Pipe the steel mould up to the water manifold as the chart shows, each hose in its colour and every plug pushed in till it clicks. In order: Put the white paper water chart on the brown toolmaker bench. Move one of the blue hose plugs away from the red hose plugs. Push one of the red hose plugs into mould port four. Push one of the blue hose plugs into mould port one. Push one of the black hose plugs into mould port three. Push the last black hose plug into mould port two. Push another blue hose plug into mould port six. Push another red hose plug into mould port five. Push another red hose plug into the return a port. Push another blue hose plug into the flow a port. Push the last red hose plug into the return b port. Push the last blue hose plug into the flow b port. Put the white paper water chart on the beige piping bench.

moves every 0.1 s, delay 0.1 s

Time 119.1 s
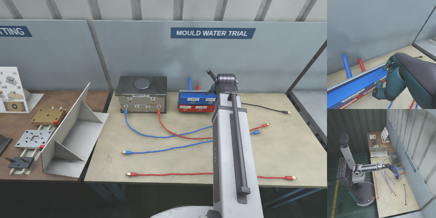C548 R573653419463588528575510566015t517524604i517572605m506536587r492532578l482532570e567609360

R556527524501484499500
R553532525502484499500
R549536526502483499500
R545541527502483499500
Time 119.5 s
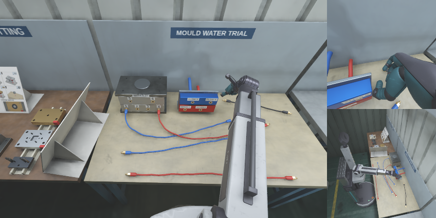C548 R595665429458588520556508582015t517524604i517572605m506536587r492532578l482532570e593620371

R541545528502484500500
R536548527501485500500
R531550526501486500500
R524546522501488500500
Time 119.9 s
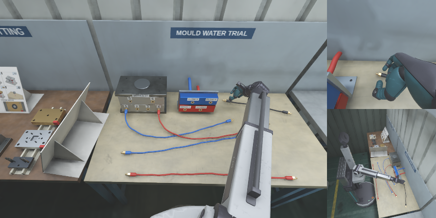C548 R610684439454588512536506593015t517524604i517572605m506536587r492532578l482532570e614637384

R515536515501492500500
R507526509501496500500
R503518504500498499500
R501511502
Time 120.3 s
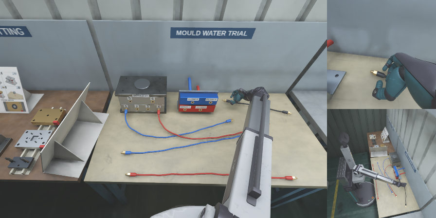C548 R615696443453588509528505596015t517524604i517572605m506536587r492532578l482532570e621648390

R500505501500500500500
hold
hold
hold
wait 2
